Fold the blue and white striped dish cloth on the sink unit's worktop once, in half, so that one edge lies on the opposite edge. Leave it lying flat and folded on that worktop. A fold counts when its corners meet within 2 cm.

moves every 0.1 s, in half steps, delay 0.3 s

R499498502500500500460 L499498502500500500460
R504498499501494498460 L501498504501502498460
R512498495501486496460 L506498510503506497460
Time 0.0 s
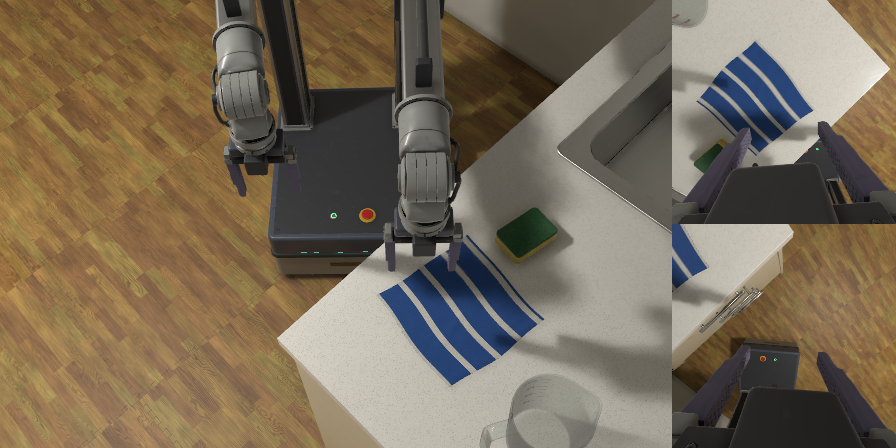C560 R454764420500600500400500503080e450701445 L514764382500600500400500503080e515701408

R519498490504474493500 L509498515503512495500
R524498486504466491500 L513496520506514493460
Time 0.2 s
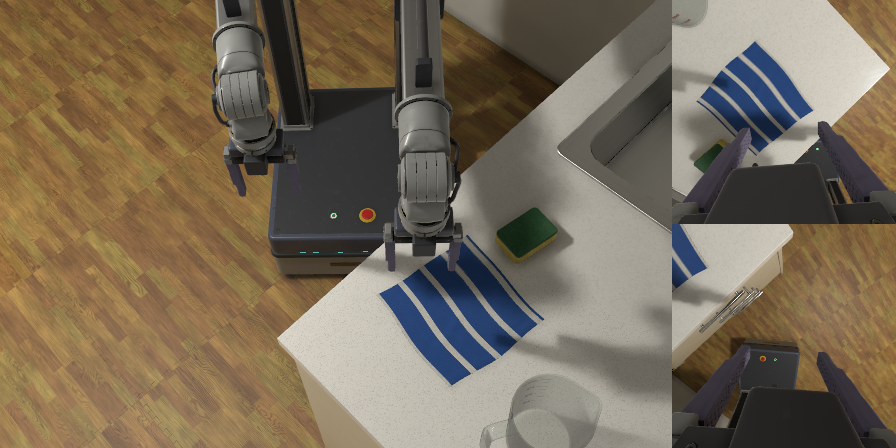C560 R453764420500600500400500503080e450701445 L514764382500600500400500503080e515701408

R529496483505462489460 L515496522506516491460
R531496483505460489465 L514496524509518490467
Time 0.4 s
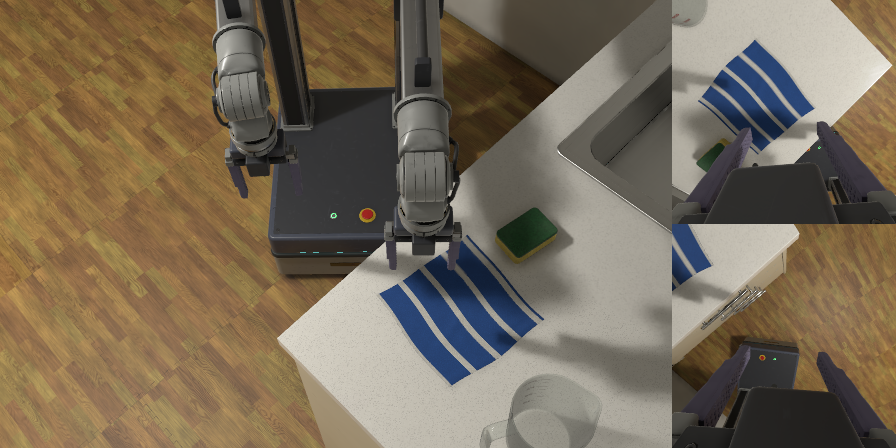C560 R455764419501600501400501497076e451701444 L515764383501600501400501506073e515701408

R531496483503460488500 L514494524509518490500
R529494483503460488500 L514494524509518490500
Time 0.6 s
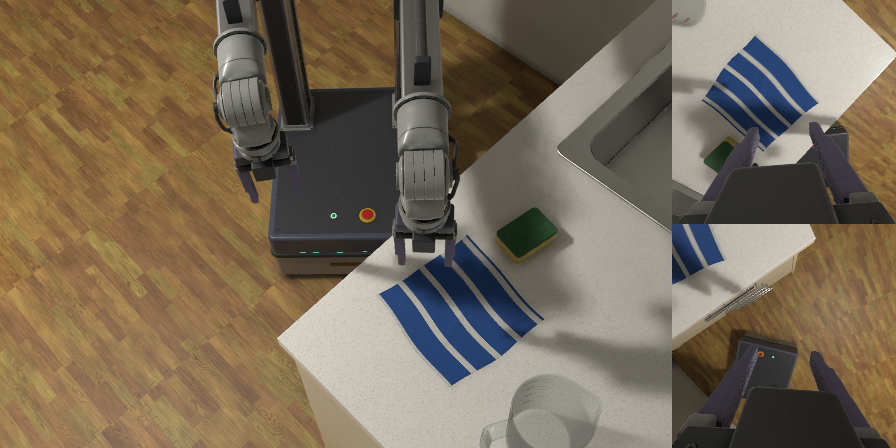C560 R457763417504600503401505485058e451701441 L516763385504600503401504511055e515701408

R529494485501460488500 L515494522508518492500
R529494485502460486500 L515494522508518492500
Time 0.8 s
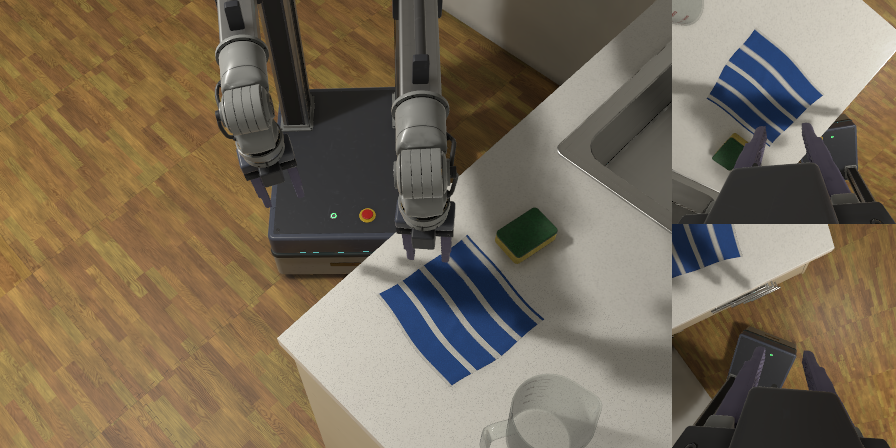C560 R460763416508600505404509472040e452701438 L517763387507600505402506517037e514701409

R529494485500460485500 L516494525508516492500
R529492483500460485500 L514492524508516492500
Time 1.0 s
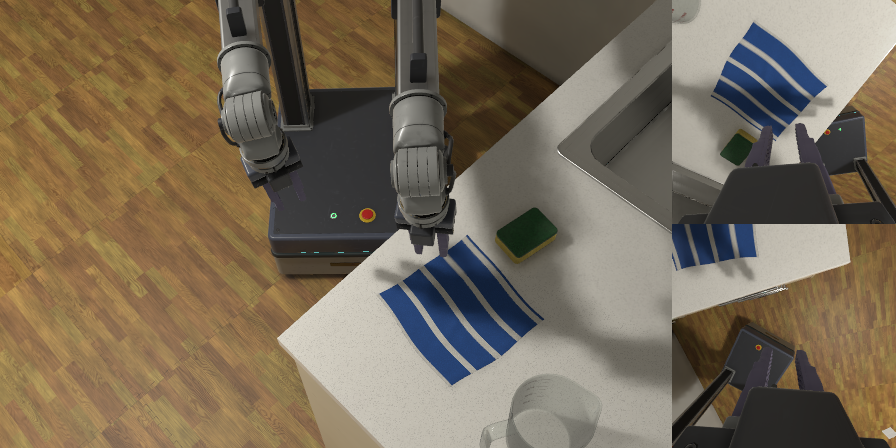C560 R464763413511599508411514457027e453701433 L519763390512599508403509524026e513701410

R529492483500460485500 L514492524510516492500
R529492483500460485500 L515492522510518492500
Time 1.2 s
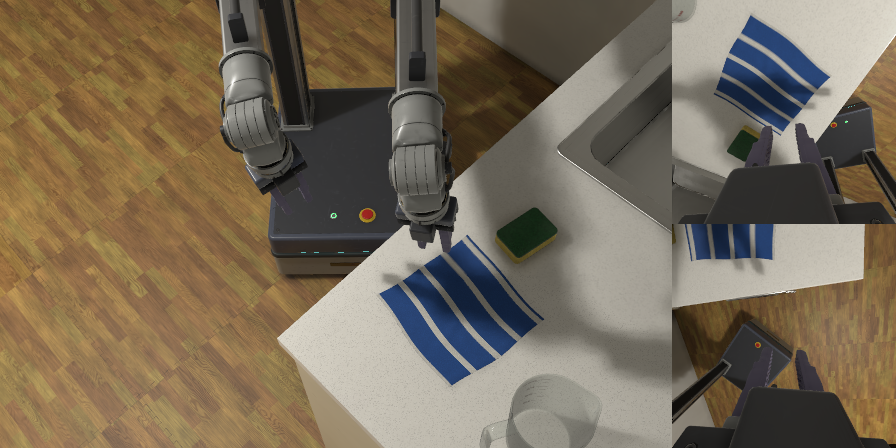C560 R467763412515598510418518445027e454701431 L521763392515598510405511530026e513701411

R529492483498462485500 L515492522510518492500
R531490483498462485500 L514490524510518492500
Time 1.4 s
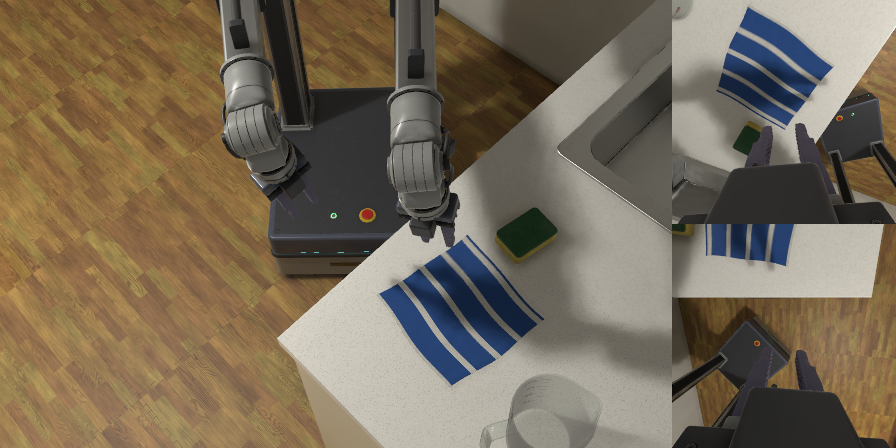C560 R470762410518598512428522435027e455701427 L522762394518598512407512536026e512701412

R529490485498462483500 L514490524510516492500
R529490485496460482500 L514490524510516492500
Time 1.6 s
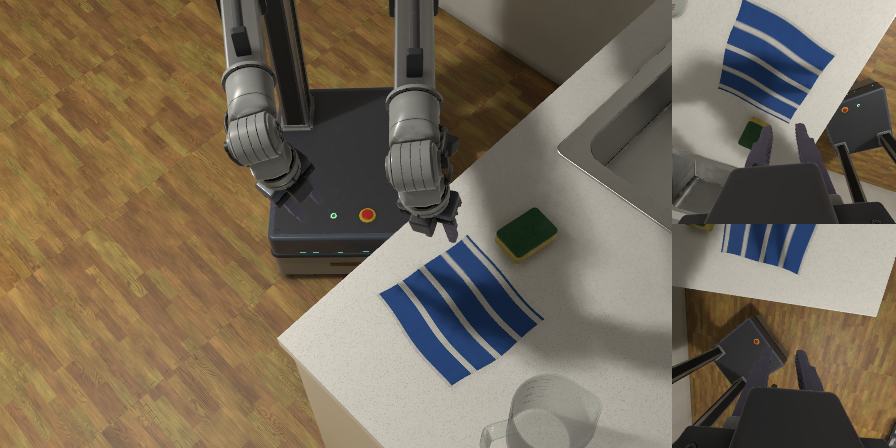C560 R473761408521597514438525426027e456701424 L524762396521597515410513542026e512701412

R529490483494462482500 L515488522510516492500
R531488483494462482500 L515488522512516493500
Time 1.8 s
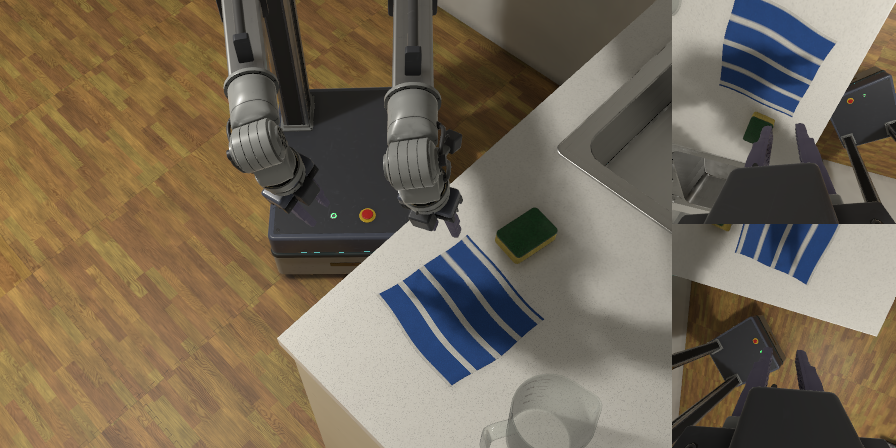C560 R476761407524596517449527418027e457701421 L525761398524596516413514547026e511701413

R531488483494462482500 L514488524512516493500
R531488483494462482500 L514488524512516493500
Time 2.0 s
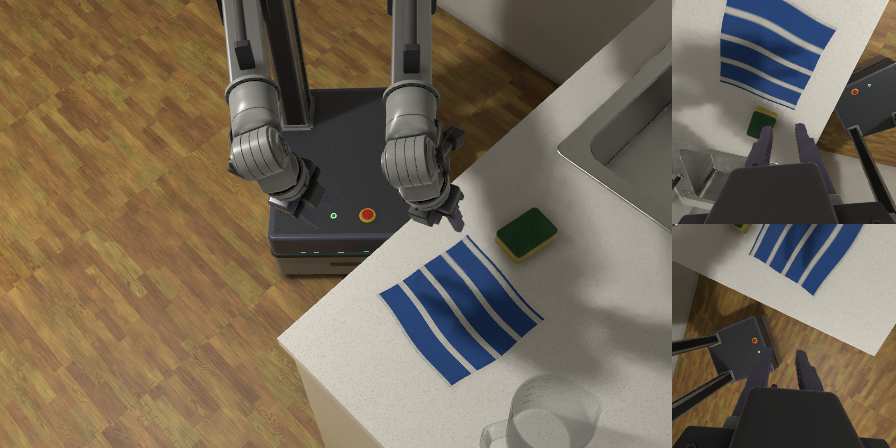C560 R478760405527594519462528412027e457701418 L527760400528594518416514552026e511701414

R529488483492464481500 L514488524512516495500
R529486483493464480500 L514486524514516495500
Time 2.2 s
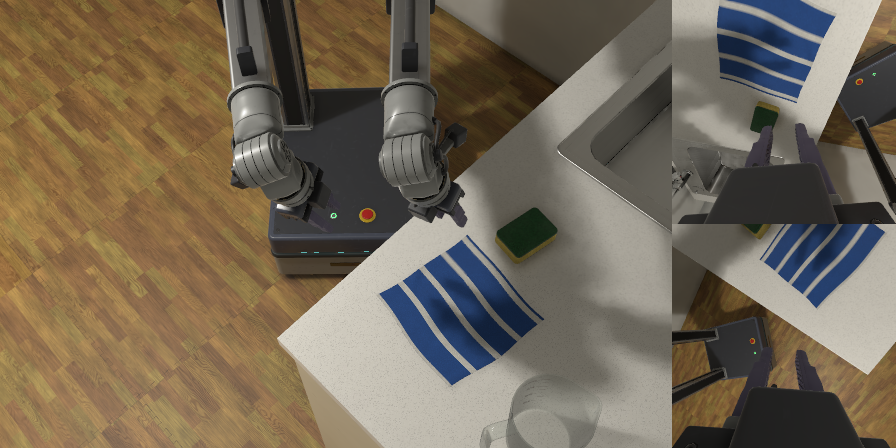C560 R481759403531593521475529407027e458701415 L528759403531593521419514557026e510701415

R529486485493464480500 L514486524514516495500
R531486485491464479500 L515486522514516493500
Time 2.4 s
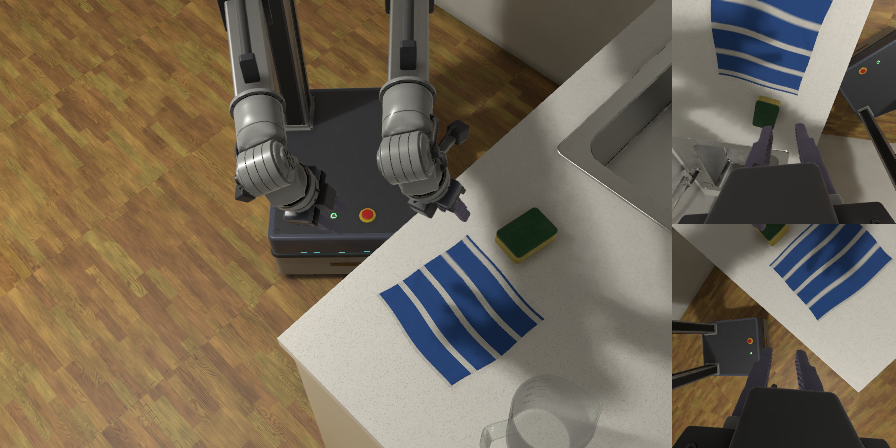C560 R484758402533592522485528405027e459701414 L529758404533592522422513561026e510701415

R531486485491464479500 L517484523512516493500
R529484483489464479500 L515484522514516495500
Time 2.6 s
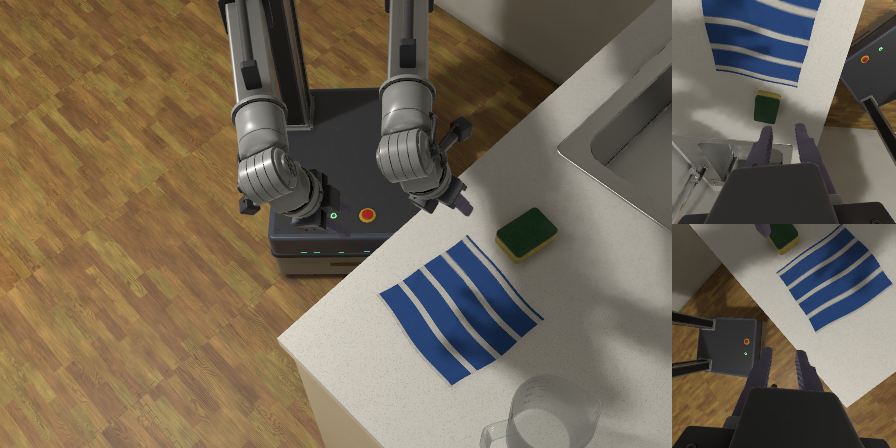C560 R487757399537590525502526403027e460701409 L531757407536590525426511567026e510701417

R529484483489464479500 L514484524514514495500
R529484483489466479500 L514484524514514495500
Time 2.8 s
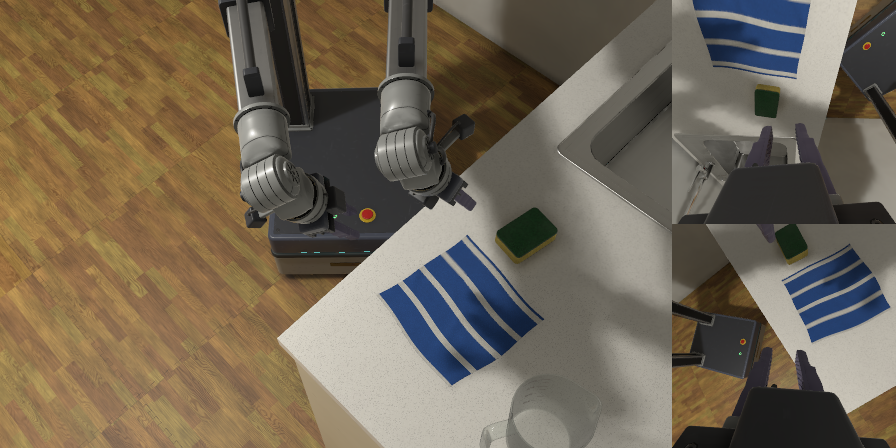C560 R490756398540588527516522404027e461701406 L532756409540588527430510571026e509701417

R529484485489466479500 L514484524514514495500
R529482485487466478500 L514482524516516496500
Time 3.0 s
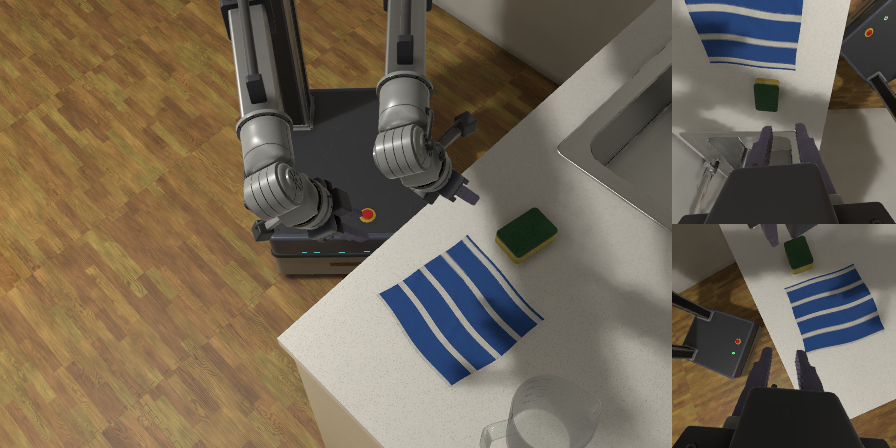C560 R493755396543586529529517406027e462701403 L534755411542586529434507575026e509701418

R526484486489470480500 L513484522514514495500
R521486489490478483500 L510486517509510496500
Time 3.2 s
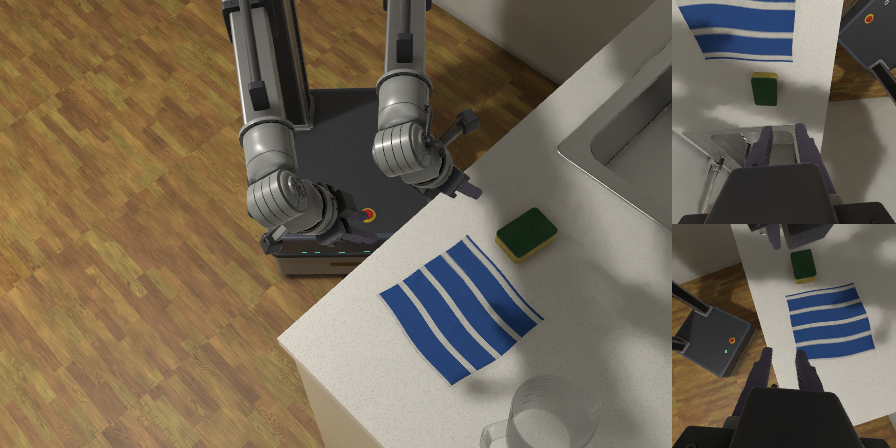C560 R496754394545584531540512409027e463701400 L535754413545584531438505578026e509701419

R512490493494486490500 L505490512507506498500
R504494499497494495500
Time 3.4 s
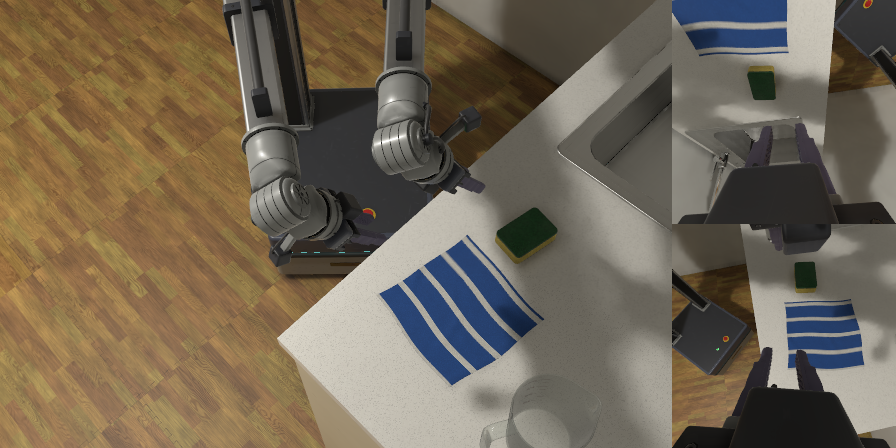C560 R498753393547582532548506413027e464701399 L536753415547582532441502581026e509701420

L501496502
hold
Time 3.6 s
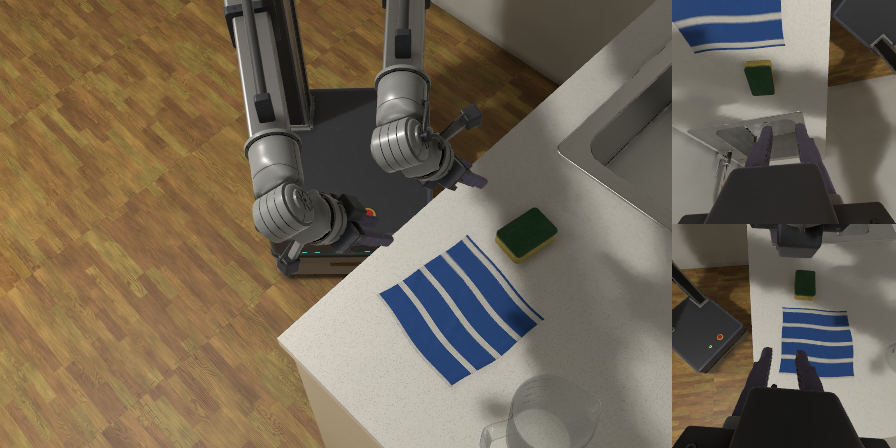C560 R500752392549581533554501416027e465701396 L537752416549581533444501583026e509701421

R499496502
hold
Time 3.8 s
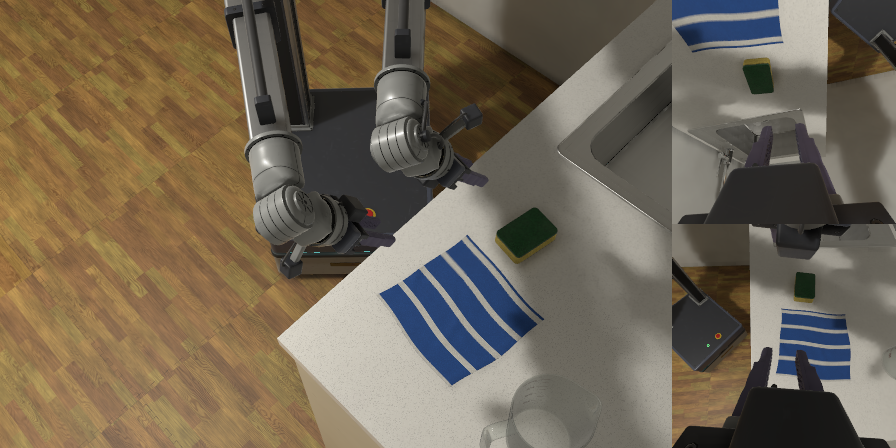C560 R500751392549580533556500417027e465701396 L537751416549580533444500583026e508701421

hold
L499498504
R499496504
L499496504
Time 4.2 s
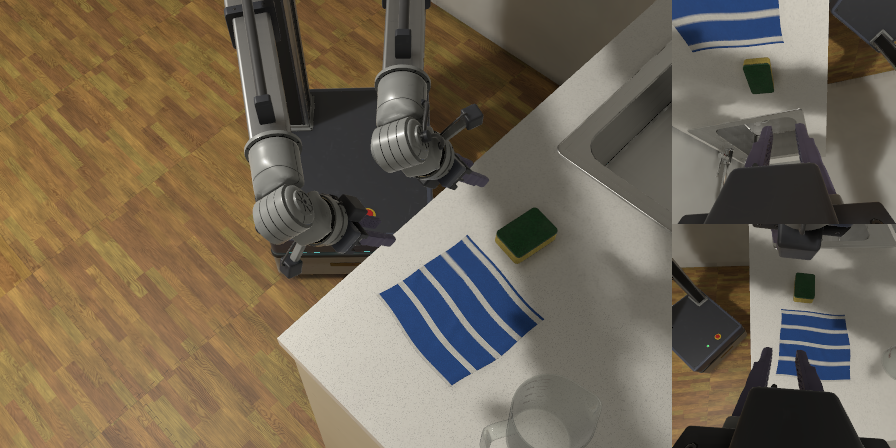C560 R500751392550580533556500417027e465701396 L538751416549580533444500583026e509701421

hold
hold
hold
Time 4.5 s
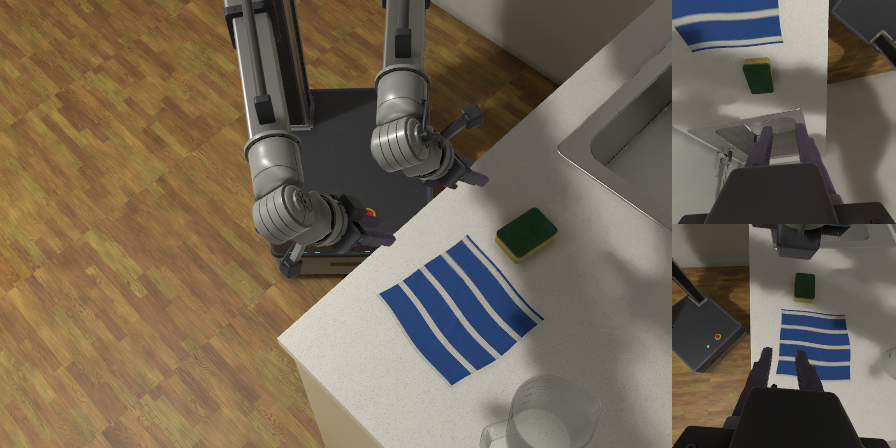C560 R500751392550580533556500417027e465701396 L538751417549580533444500583026e508701421

R499500502 L499500502
R499508502e500512500 L499508502e500512500
R499520502e500524500 L499522502e500524500
R499534502e500538500 L499536502e500538500
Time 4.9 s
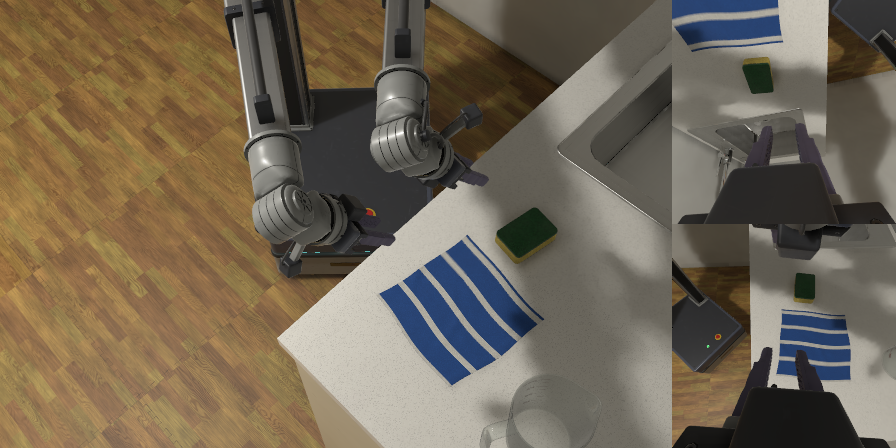C560 R500751392550580533556500417027e465701396 L538751417550580534444500583026e508701421

R499546502e502546501 L499548502e501546502
R499556502e503550503 L499556502e503550503
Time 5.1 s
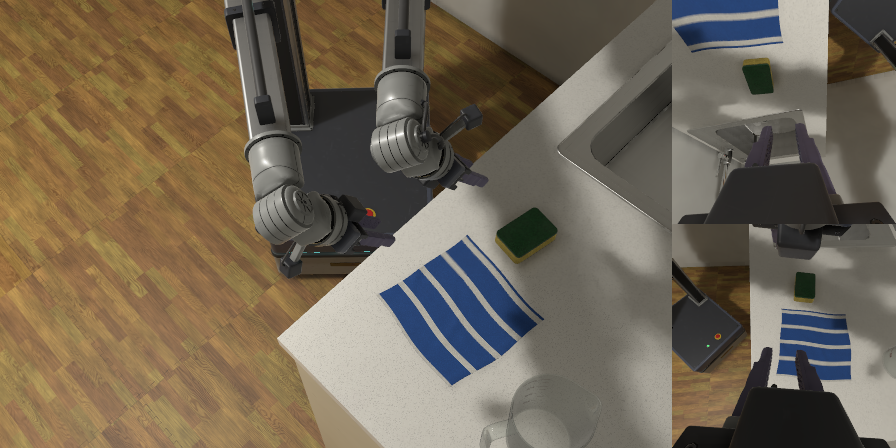C560 R500752392549580533556500417027e465701396 L537752417549580533444500583026e508701421

R499562502e507550504 L499562502e507550506
R499556502e503550503 L499558502e503550503
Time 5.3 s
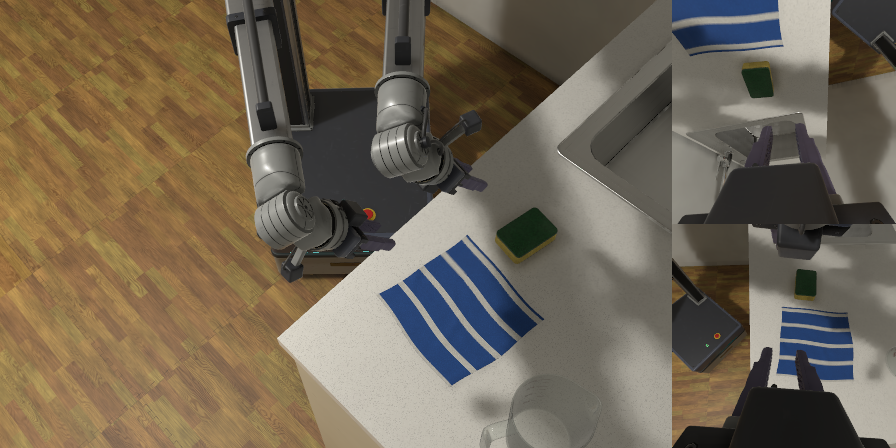C560 R500756392549580533556500417027e465705396 L537756417549580533444500583026e508705421

R499556502e502550501 L499556502e501550502
R499554502e500550500 L499554502e500550500
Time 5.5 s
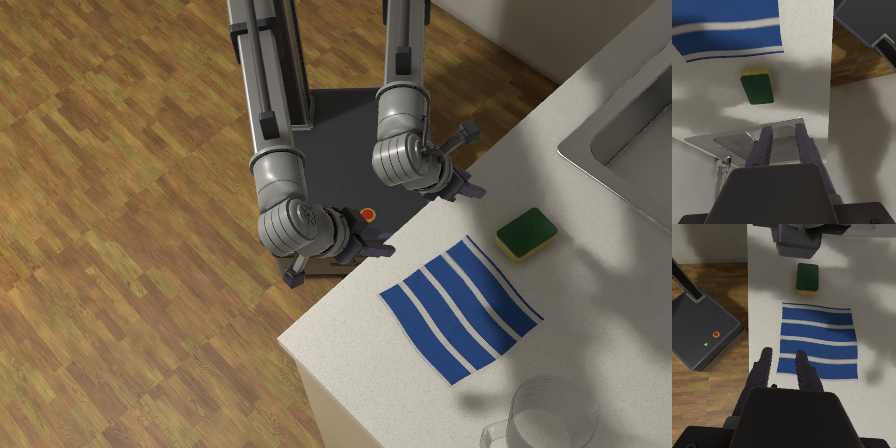C560 R500763392549581533556500417027e465712396 L537763417548581533444500583026e509712421

R499556502e502550501 L499556502e501550502
R499556502e500550500 L499556502e501550502
